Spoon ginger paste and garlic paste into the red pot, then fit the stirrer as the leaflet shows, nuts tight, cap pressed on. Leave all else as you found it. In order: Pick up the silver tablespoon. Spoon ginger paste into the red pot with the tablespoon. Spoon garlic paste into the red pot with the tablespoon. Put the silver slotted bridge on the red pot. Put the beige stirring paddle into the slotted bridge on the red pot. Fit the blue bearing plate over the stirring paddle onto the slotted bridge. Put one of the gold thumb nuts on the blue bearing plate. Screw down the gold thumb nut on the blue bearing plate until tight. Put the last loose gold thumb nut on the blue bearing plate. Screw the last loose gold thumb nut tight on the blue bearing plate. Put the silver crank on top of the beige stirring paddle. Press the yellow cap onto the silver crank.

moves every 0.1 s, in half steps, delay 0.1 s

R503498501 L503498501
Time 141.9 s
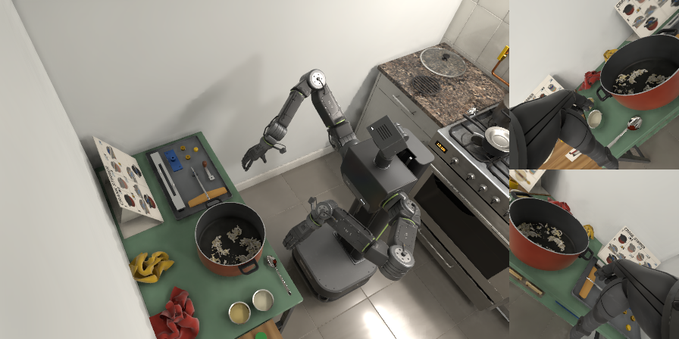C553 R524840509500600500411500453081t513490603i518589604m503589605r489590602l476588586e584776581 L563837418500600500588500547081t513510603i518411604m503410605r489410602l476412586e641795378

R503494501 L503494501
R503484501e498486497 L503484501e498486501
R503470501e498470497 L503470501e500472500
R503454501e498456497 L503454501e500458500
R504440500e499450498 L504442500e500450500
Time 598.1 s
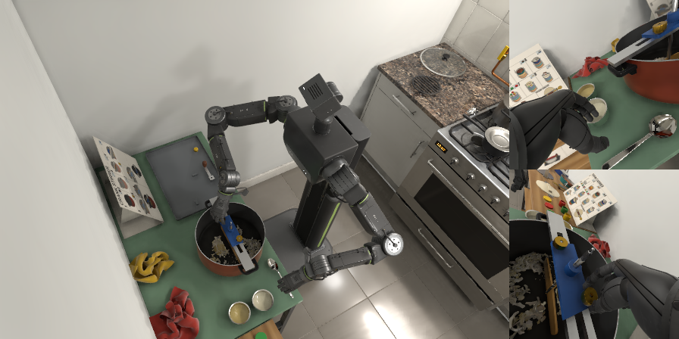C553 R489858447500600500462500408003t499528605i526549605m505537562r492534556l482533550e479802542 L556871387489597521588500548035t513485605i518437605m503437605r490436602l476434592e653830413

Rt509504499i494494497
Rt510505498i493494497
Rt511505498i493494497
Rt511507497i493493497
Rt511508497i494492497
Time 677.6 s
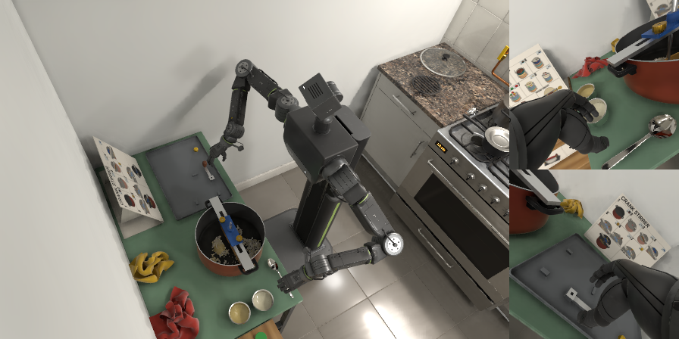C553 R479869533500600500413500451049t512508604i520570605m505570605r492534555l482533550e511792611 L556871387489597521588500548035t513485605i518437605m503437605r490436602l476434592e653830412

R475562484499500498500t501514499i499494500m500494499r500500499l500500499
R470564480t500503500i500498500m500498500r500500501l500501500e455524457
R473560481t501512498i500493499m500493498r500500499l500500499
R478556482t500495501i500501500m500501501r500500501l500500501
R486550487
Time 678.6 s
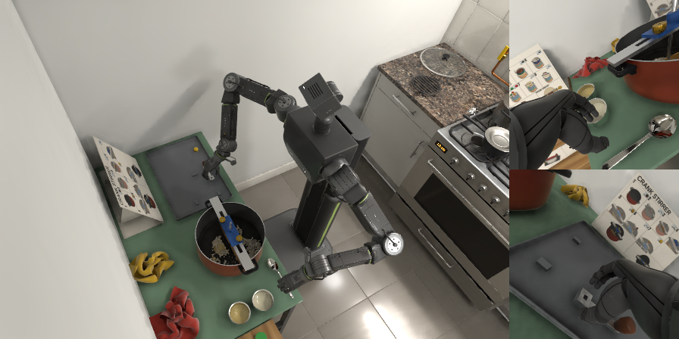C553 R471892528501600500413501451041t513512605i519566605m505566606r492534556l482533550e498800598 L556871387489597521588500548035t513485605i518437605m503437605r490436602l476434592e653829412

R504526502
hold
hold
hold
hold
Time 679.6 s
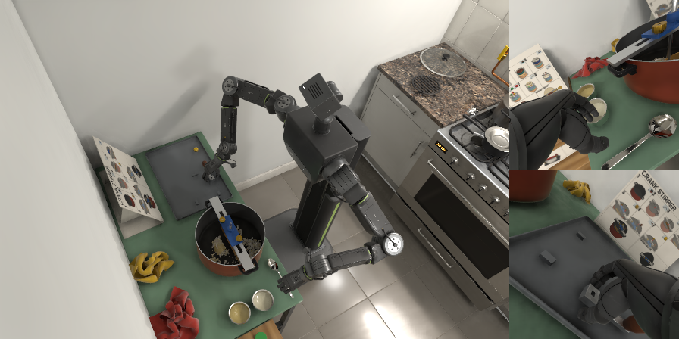C553 R472896528500600500413500451041t513512605i519566605m505566606r492534556l482533550e497803596 L556871387489597521588500548035t513485605i518437605m503437605r490436602l476434592e653829412

hold
hold
hold
hold
hold
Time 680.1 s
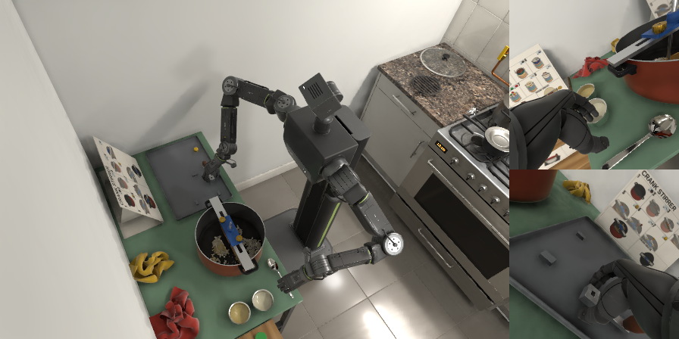C553 R472896528500600500413500451041t513512605i519566605m505566606r492534556l482533550e497803596 L556871387489597521588500548035t513485605i518437605m503437605r490436602l476434592e653829412

hold
hold
hold
hold
Rt500504500i500498500m500497500
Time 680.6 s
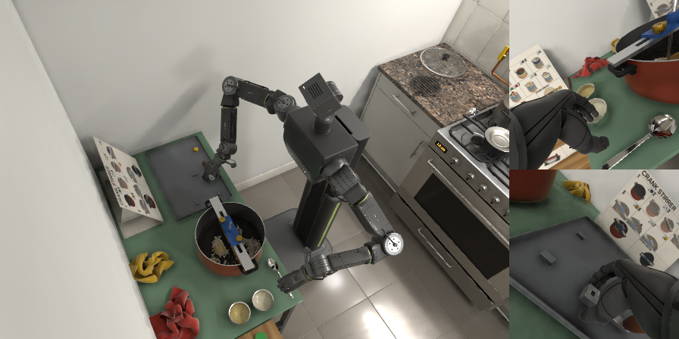C553 R472896528500600500413500451041t513512605i519566605m505566606r492534556l482533550e497803596 L556871387489597521588500548035t513485605i518437605m503437605r490436602l476434592e653829412

Rt500506500i500495500m500494500
hold
Rt500506500i500495500m500494500
Rt500506500i500495500m500494500
Rt500505500i500495500m500494500
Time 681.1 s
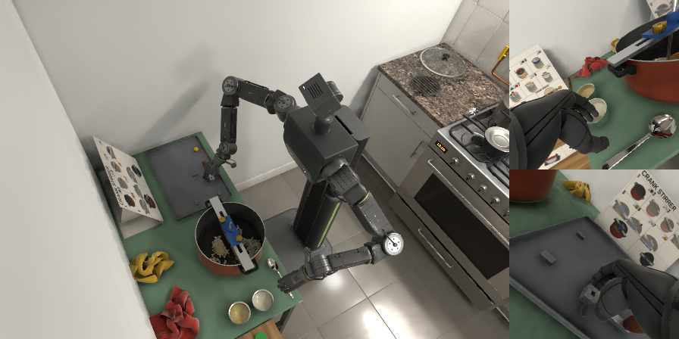C553 R472896528500600500413500451028t513519605i519561605m505559606r492534556l482533550e497803596 L556871387489597521588500548035t513485605i518437605m503437605r490436602l476434592e653829412

Rt500506499i500494500m500499499
Rt500506499i500494500
Rt500501499i500496500
Rt500510497i500495498m500493498r500500499l500500499
Rt502520494i499491497m499488497r500500497l500500498
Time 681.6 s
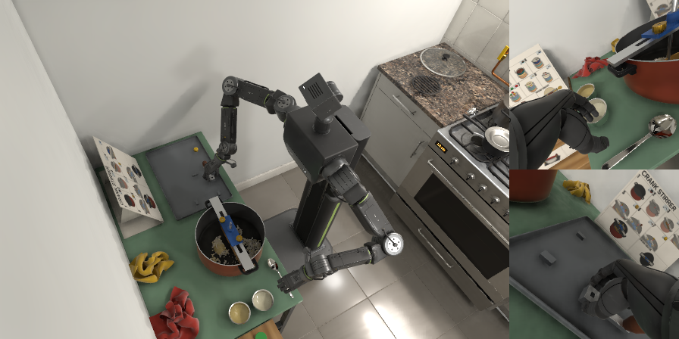C553 R472896528500600500413500451022t513522605i520556606m505558605r492534556l482533550e497803596 L556871387489597521588500548035t513485605i518437605m503437605r490436602l476434592e653829412

Rt503528489i498487495m499486495l501500498
Rl501500498
Rr500500498l501500498
Rm500487494r500500498
Rr500500498l500500498
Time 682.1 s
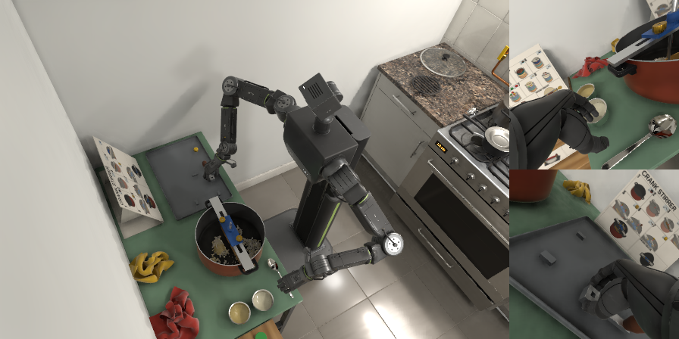C553 R472896528500600500413500451018t513524604i519555605m505555605r492534552l483533547e497803596 L556871387489597521588500548035t513485605i518437605m503437605r490436602l476434592e653829412

hold
Rr500500498l500500498
R500494500
R500486500
R500468500r500501498l500501498
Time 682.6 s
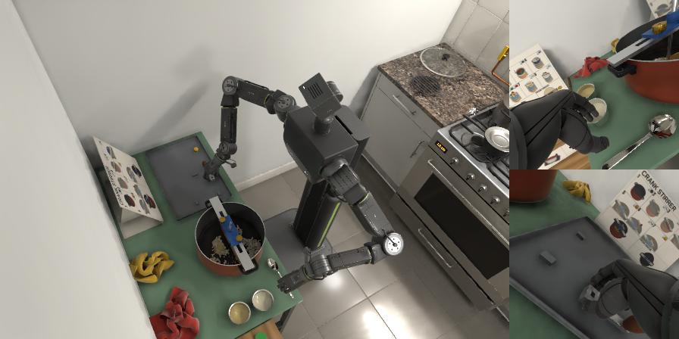C553 R471896528500600500413500451018t513524604i519555605m506555605r492534550l482533545e497803596 L556871387489597521588500548035t513485605i518437605m503437605r490436602l476434592e653829412

R502444496
R505424488
R507412475e505466513
R513404458i499487496r499501499l500501500
R522396441
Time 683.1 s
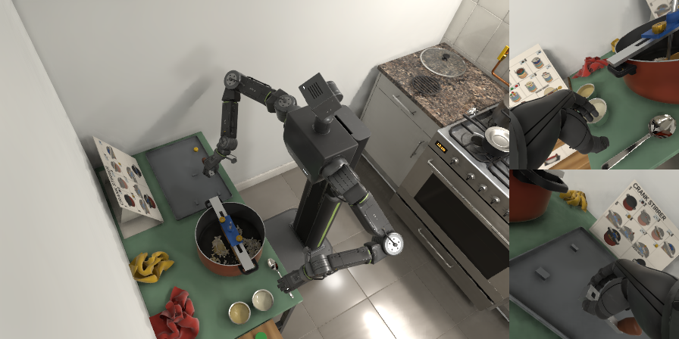C553 R472883525500600500413500451018t513524604i519555605m506555605r492535548l482534543e499798600 L556871387489597521588500548035t513485605i518437605m503437605r490436602l476434592e653829412

R528390429
R526388421500500500500
R525394419e457472449
R527402418
R531412413
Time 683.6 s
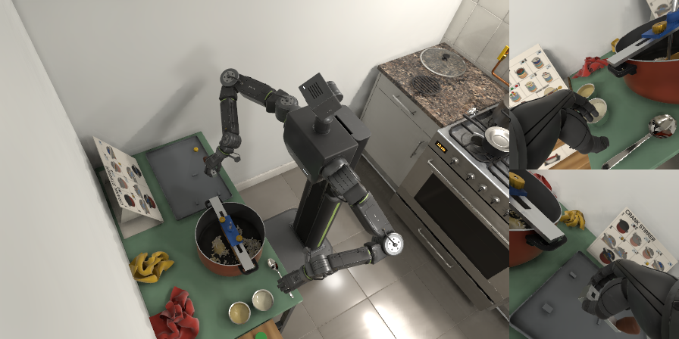C553 R476860509500600499412500452018t513524604i520555605m506555605r491536547l482535543e494793595 L556871387489597521588500548035t513485605i518437605m503437605r490436602l476434592e653829412

R535420404500502500500e442468399
R538434393e442452374
R539448383e447430348
R539460376e461414336
R538464374e482404328
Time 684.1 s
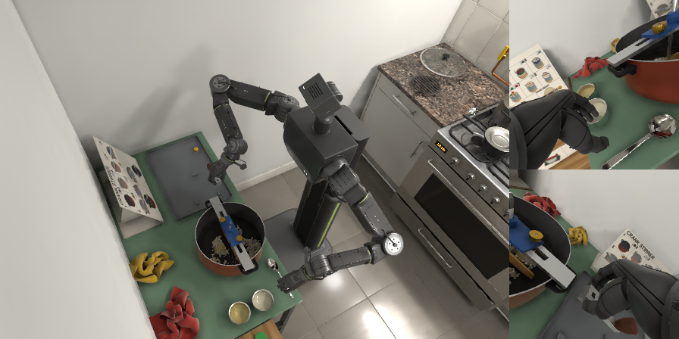C553 R483846487501600500412500453018t513525604i520555605m506555605r491536547l482535543e482784572 L556871387489597521588500548035t513485605i518437605m503437605r490436602l476434592e653830412

R538466374e505400331
R538464377e525402338
R537464384500500500500e537418356
R536466394e544434376
R530472416e539460406
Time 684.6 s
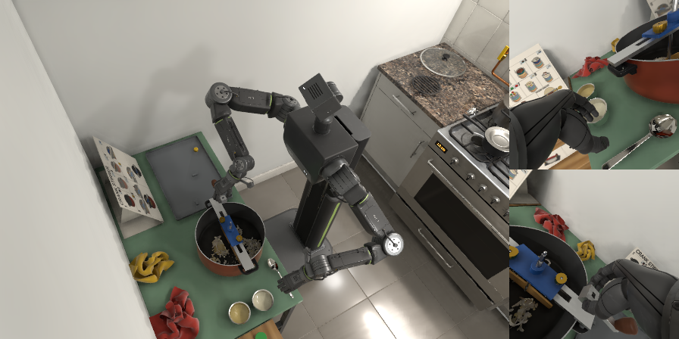C553 R490839461500600501412501453018t513525604i520555605m506555605r491536547l482535543e482764537 L556871387489597521588500548035t513485605i518437605m503437605r490436602l476434592e653829413

R523480443
R514490471498500501500
R507494489m499486494
hold
R501498502
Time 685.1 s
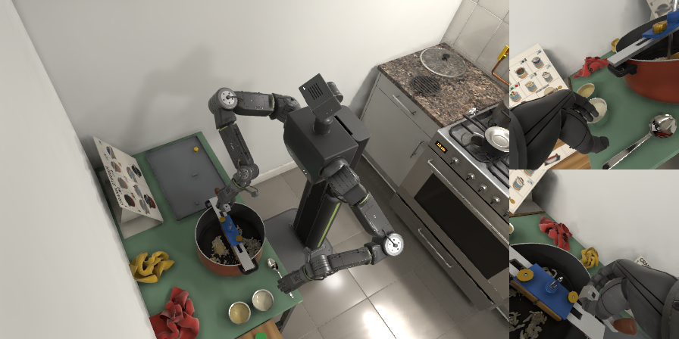C553 R494836450500600500412500453018t513525604i520555605m506555605r491536547l482535543e487759525 L556871387489597521588500548035t513485605i518437605m503437605r490436602l476434592e653829413

hold
hold
hold
hold
R500498504
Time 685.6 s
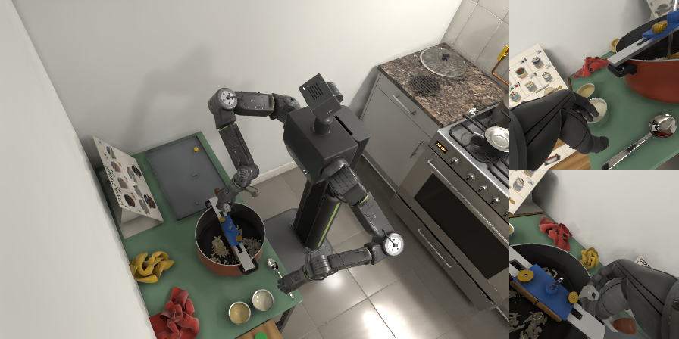C553 R494836450500600500412500453018t513525604i520555605m506555605r491536547l482535543e487759524 L556871387489597521588500548035t513485605i518437605m503437605r490436602l476434592e653829413

hold
R500498504
hold
hold
Rt504526490
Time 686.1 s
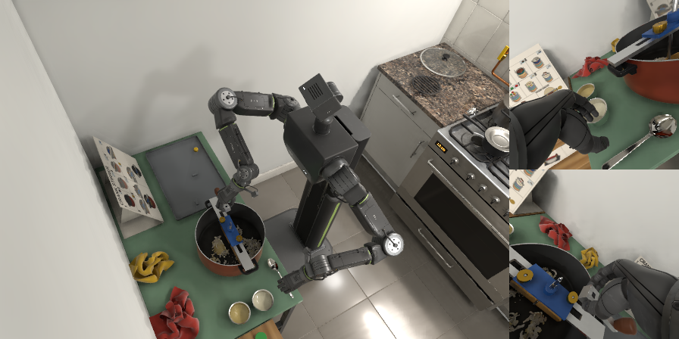C553 R494836450500600500412500453018t513525604i520555605m506555605r491536547l482535543e486759525 L556871387489597521588500548035t513485605i518437605m503437605r490436602l476434592e653829413

hold
hold
hold
hold
hold
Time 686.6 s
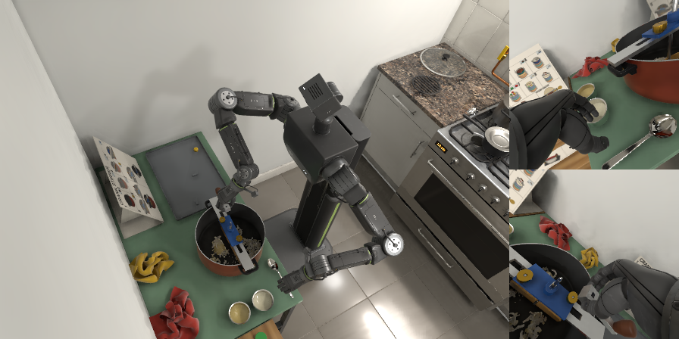C553 R494836450500600500412500453018t514524605i520555605m506555605r491536547l482535543e486759525 L556871387489597521588500548035t513485605i518437605m503437605r490436602l476434592e653829413

hold
hold
hold
hold
hold
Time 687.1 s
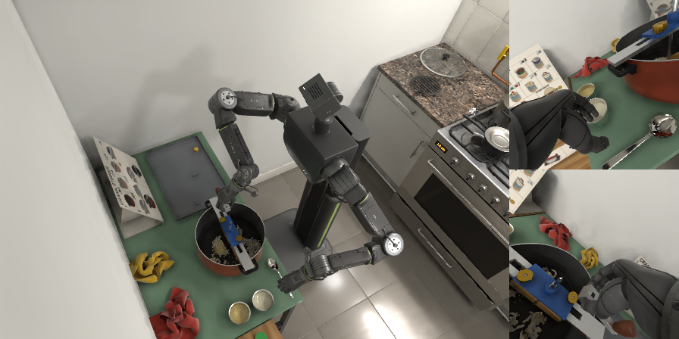C553 R494836450500600500412500453018t514524605i520555605m506555605r491536547l482535543e486759525 L556871387489597521588500548035t513485605i518437605m503437605r490436602l476434592e653829413

R504498495504502502500
R509498483509502504500
R516500468517504509500t501526490
R520502454521504513500e548488415
R522504446523504517500
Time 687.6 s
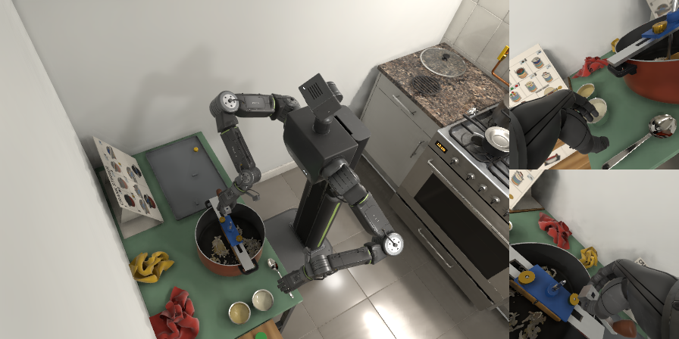C553 R495836447497600506411501454018t514524605i520555605m506555605r491536547l482535543e488759520 L556871387489597521588500548035t513485605i518437605m503437605r490436602l476434592e653829413

R524504445523504517500
R521506456520504514500e539526427
R515510470515502510500e524532449
R506510487
R502508496
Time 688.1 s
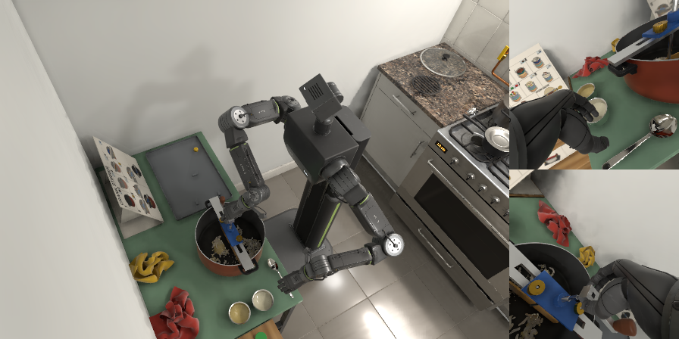C553 R498838437489597522410499456018t513524605i520555605m506555605r491536547l482535543e498761502 L557871387489597521588500548035t513485605i518437605m503437605r490436602l476434592e653829413

hold
hold
hold
hold
hold
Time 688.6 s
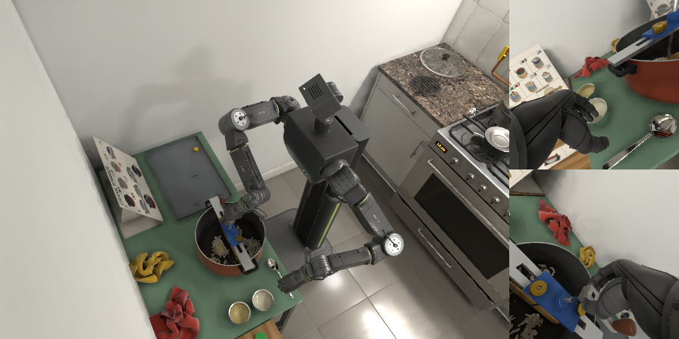C553 R498839437488597522410499456018t513524605i520555605m506555605r491536547l482535543e498762501 L557871387489597521588500548035t513485605i518437605m503437605r490436602l476434592e653830413

Rt503526490m499486493
hold
hold
hold
hold
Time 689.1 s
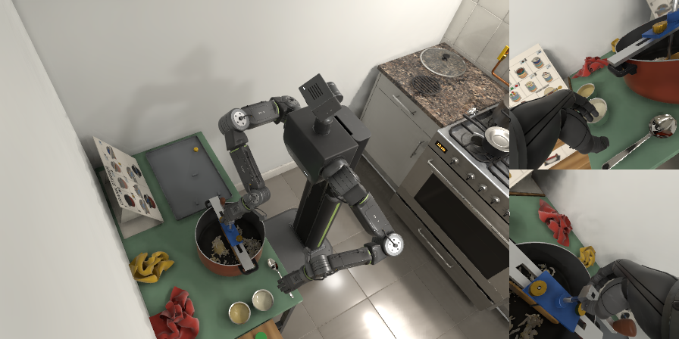C553 R498839437488597522410499456018t514524605i520555605m506555605r491536547l482535543e498762501 L556871387489597521588500548035t513485605i518437605m503437605r490436602l476434592e653830413

hold
hold
hold
hold
hold
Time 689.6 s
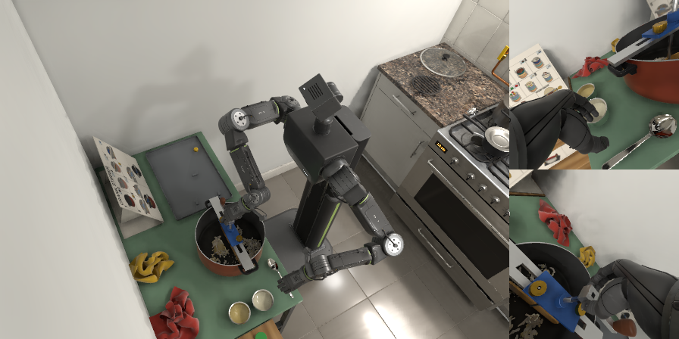C553 R498839437488597522410499456018t514524605i520555605m506555605r491536547l482535543e498762501 L556871387489597521588500548035t513485605i518437605m503437605r490436602l476434592e653830413

hold
hold
R501500506
R502504508497498499500
R502506508e491512505
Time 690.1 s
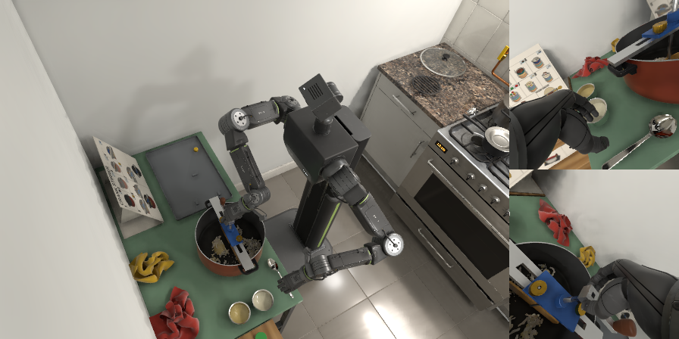C553 R498839437488597522410499456018t514524605i520555605m506555605r491536547l482535543e498762501 L556871387489597521588500548035t513485605i518437605m503437605r490436602l476434592e653830413

R503506505
R502508503
R502508503
R502508503
R502508503
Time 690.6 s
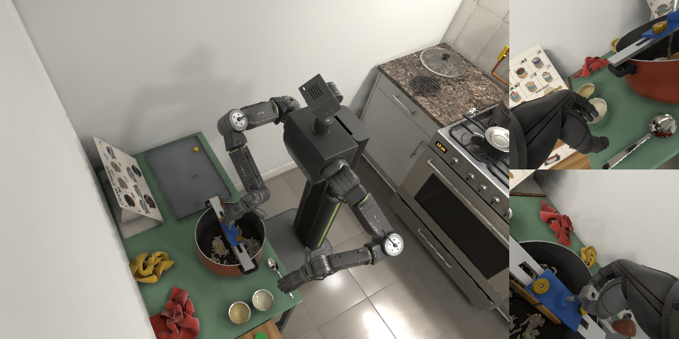C553 R499841437488597521410499456018t514524605i520555605m506555605r491536547l482535543e497764502 L556871387489597521588500548035t513485605i518437605m503437605r490436602l476434592e653830412

R499510503
R499510503
R499510503
R501512502
R501510502
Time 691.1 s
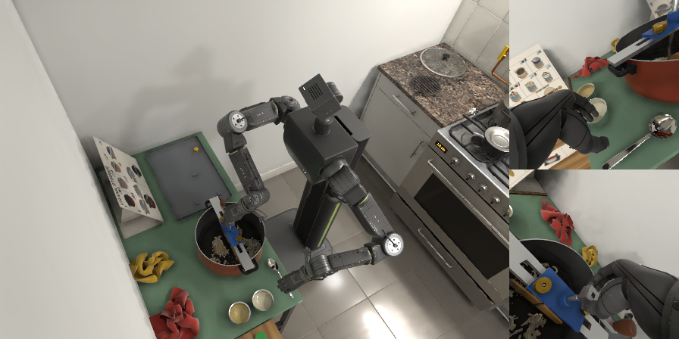C553 R499843437488597521410499455018t514524605i520555605m506555605r491536547l482535543e497766501 L556871387489597521588500548035t513485605i518437605m503437605r490436602l476434592e653830412

R502510503
R500510504e495516499
R500510504
R501510502
R501510502
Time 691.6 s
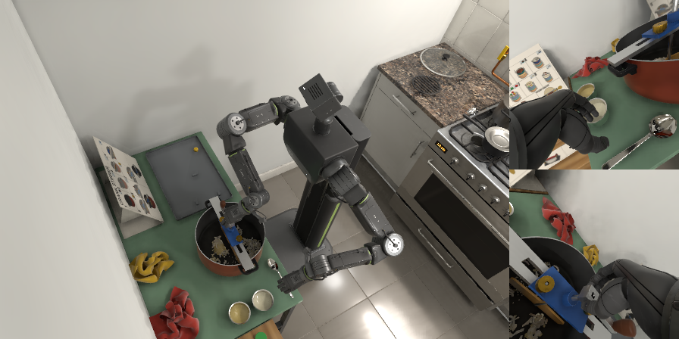C553 R498846437488597521410499455018t514524605i520555605m506555605r491536547l482535543e496768501 L556871387489597521588500548035t513485605i518437605m503437605r490436602l476434592e653829413

R502512503
R502510503
R502506503
R501498502
hold
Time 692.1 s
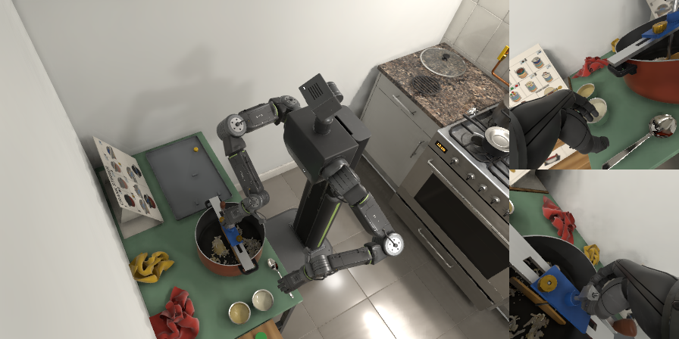C553 R499847437488597521410498456018t514524605i520555605m506555605r491536547l482535543e496770500 L557871387489597521588500548035t513485605i518437605m503437605r490436602l476434592e653829413

hold
hold
hold
hold
hold
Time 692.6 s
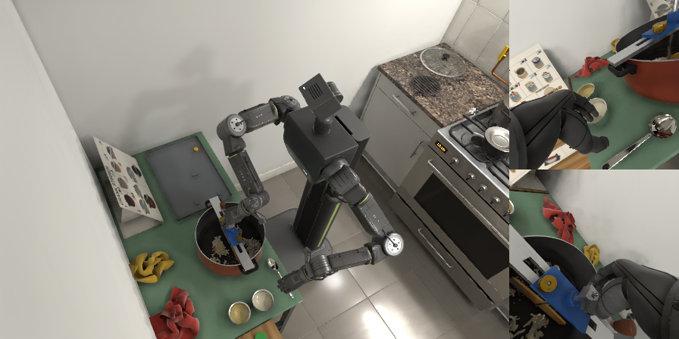C553 R499847437488597521410499456018t514524605i520555605m506555605r491536547l482535543e496770500 L556871387489597521588500548035t513485605i518437605m503437605r490436602l476434592e653829413

hold
hold
hold
hold
hold
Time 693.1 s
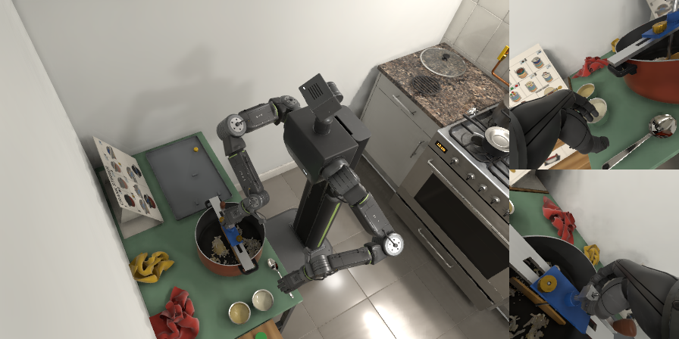C553 R499847437488597521410499456018t514524605i520555605m506555605r491536547l482535543e496770500 L556871387489597521588500548035t513485605i518437605m503437605r490436602l476434592e653829413

hold
Rt502526490i498488496m498485493
hold
hold
hold
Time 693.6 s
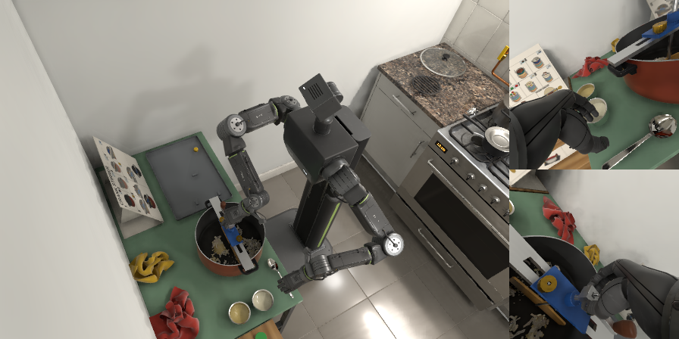C553 R499847437488597521410499455018t514524605i519555605m505554605r491536547l482535543e496770500 L556871387489597521588500548035t513485605i518437605m503437605r490436602l476434592e653829413

R500500504t502521493i499490497m500488495
Rt500508498i500496499m500495498
Rt500499500i500501500m500501500
Rt500499500
Rt500499500i500502500m500502500
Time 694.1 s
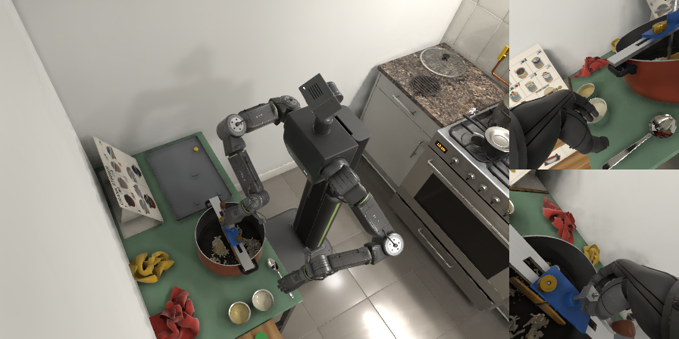C553 R498847437488597521410499455021t513522605i520556605m505556605r491536547l482535543e496770500 L556871387489597521588500548035t513485605i518437605m503437605r490436602l476434592e653829413

Rt500498500i500502500m500502500
Rt500494500i500505500m500505500r500500501l500500501
Rt500489499i500510500m500510500r500500503
Rr500499503l500498505
Rt500494500m500506500r500499505l500499503
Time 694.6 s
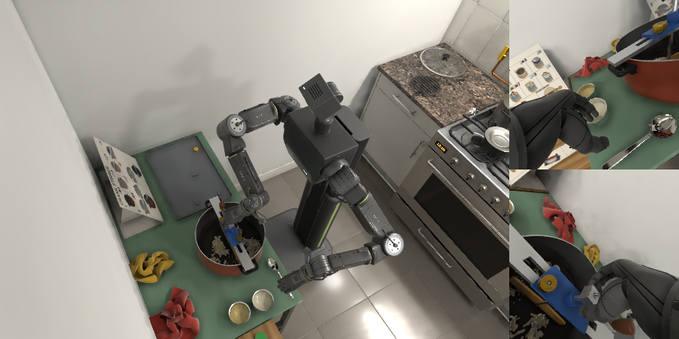C553 R499848437488597521410499456036t513514604i520564605m505564605r491535549l482535544e496770500 L556871387489597521588500548035t513485605i518437605m503437605r490436602l476434592e653829413

Rr500499504
Rr500499504l500500501
hold
Rl500500501
R502496503r500500501l501500501
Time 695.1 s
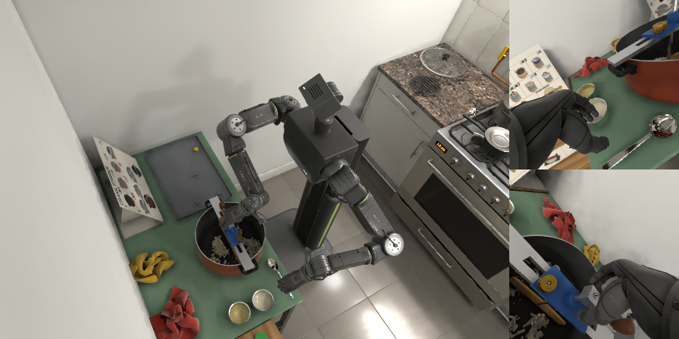C553 R499848437488597521410499456044t513510605i520567605m505567605r491534555l481533548e496770500 L556871387489597521588500548035t513485605i518437605m503437605r490436602l476434592e653829413

R502474503l501500501
R501450506e504462511
R499432510l500500501e505446518
R498426513e507440521
R493434525499500498500e504438530
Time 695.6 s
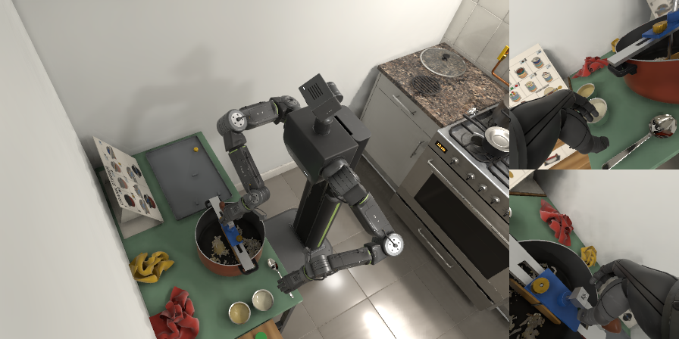C553 R498840438488597521410498455044t513511605i520567605m505567605r491534555l482533549e496765502 L556871387489597521588500548035t513485605i518437605m503437605r490436602l476434592e653829413

R486448540497500499500e504436539
R474470563496500498500e502430552
R464488585496498498500e490442568
R454502605495500496500e472458588
R449510617495500496500e460478604
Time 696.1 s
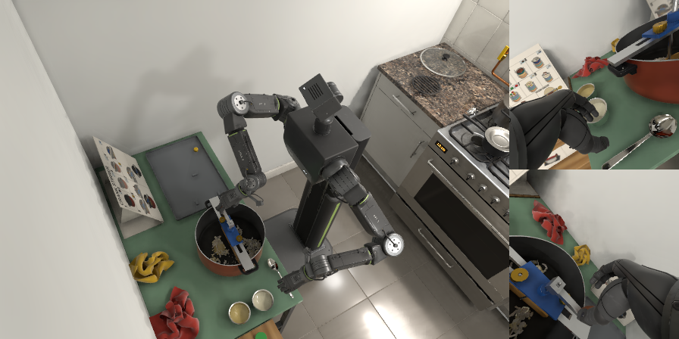C553 R494832449489598518411498455044t513511605i520567605m505567605r491534555l482533549e497751511 L557871387489597522588500548035t513485605i518437605m503437605r490436602l476434592e653829413

R448514622495500496500e457490614
R447518625495498496500
R446516623495498496500
R447518625495500496500
R450516626495500496500e474538656
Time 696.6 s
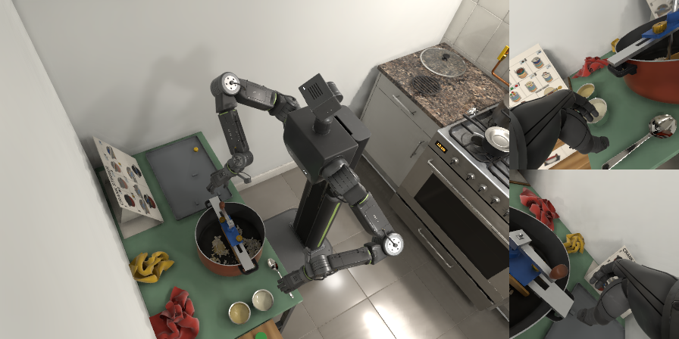C553 R483835474492599513411499454044t513511605i520567605m505567605r491534555l482533549e488749536 L556871387489597521588500548035t513485605i518437605m503437605r490436602l476434592e653829413

R455518627495500496500e481558668
R457524626495498496500e491584678
R459532625495498496500e509604681
R463538625496500498500e532620680
R468540629496500498500e559624676
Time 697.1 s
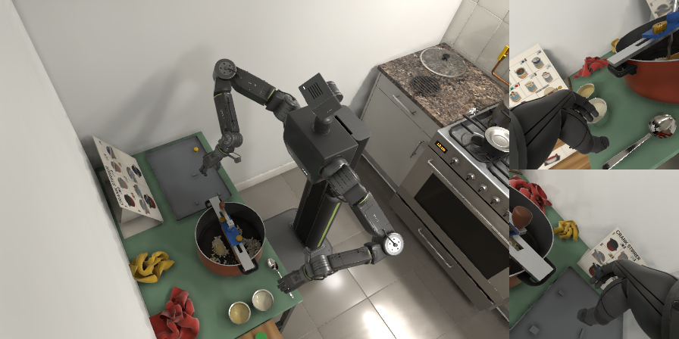C553 R473840500495599509412500453044t513511605i520567605m505567605r491534555l482533549e486762572 L556871387489597521588500548035t513485605i518437605m503437605r490436602l476434592e653829413

R471542630496500498500e585620664
R472544632e602604646
R470548633497502499500
R468548629497502499500
R467546627496500498500
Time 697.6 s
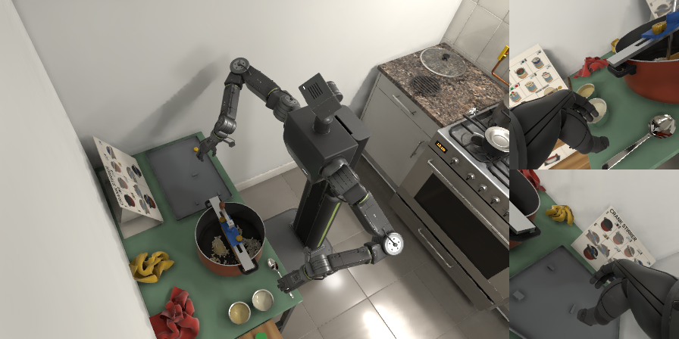C553 R467850527497600506412500453044t513511605i520567605m505567605r491534555l482533549e504786605 L556871387489597521588500548035t513485605i518437605m503437605r490436602l476434592e653829412

R469544626496500498500
R469546626495500499500
R470548628
R469546626497500499500
R468544625497500499500
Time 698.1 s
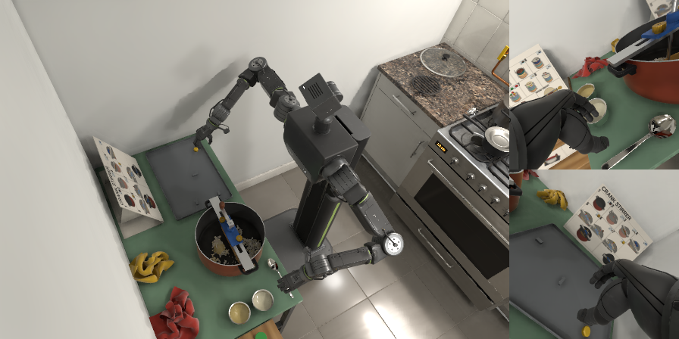C553 R461860554498600503412500452044t513511605i520567605m505567605r491534555l482533549e526794619 L556871387489597521588500548035t513485605i518437605m503437605r490436602l476434592e653829412

R467544620496500498500
R469546615496500498500
R477536592497500499500
R485524566
R491510537
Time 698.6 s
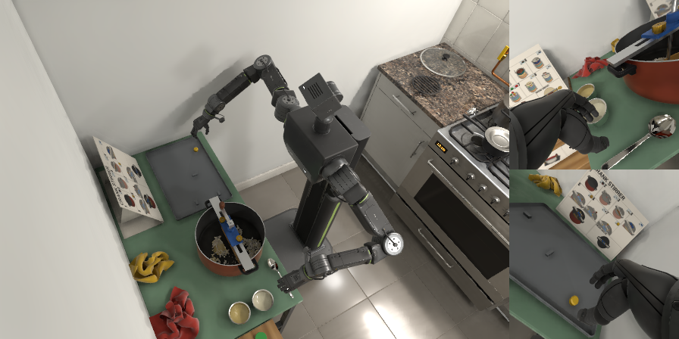C553 R455869577500600500412500452044t513511605i520567605m505567605r491534555l482533549e533792621 L556871387489597521588500548035t513485605i518437605m503437605r490436602l476434592e653829412

Re502506499
hold
hold
R502500499
hold
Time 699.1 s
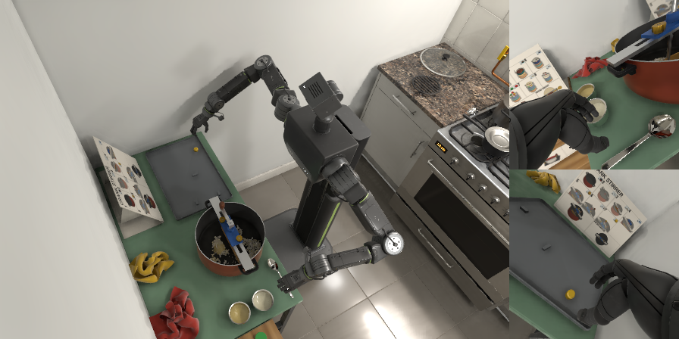C553 R454870581500600500412500452044t513511605i520567605m505567605r491534555l482533549e533793621 L556871387489597521588500548035t513485605i518437605m503437605r490436602l476434592e653829412

hold
hold
hold
R502500496
R504500495
